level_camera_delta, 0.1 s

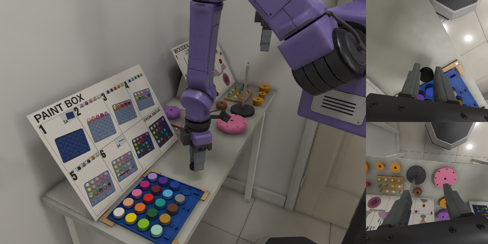R 290 246 970, 0 100 0, -23 0 -97, 60. L 38 496 620, 0 100 1, 28 1 -96, 27. Base. Camera 1335, 0 50 87, 100 0 0

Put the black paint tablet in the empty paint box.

R500500500500500500500 L482507453499500500495 B500500500
